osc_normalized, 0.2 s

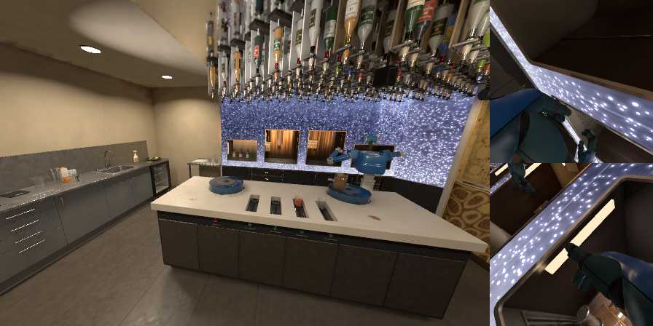R 521 -74 1158, 40 51 -76, 47 60 65, 0, tips 64 96 80, 23 81 105, 5 84 111. L 420 205 1330, 37 -91 20, -42 3 91, 96, tips 15 12 123, 21 -106 124, 4 -106 125. Base. Camera -2888 1120 1786, 92 30 -24, 31 -95 2

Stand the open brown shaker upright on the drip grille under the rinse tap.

done
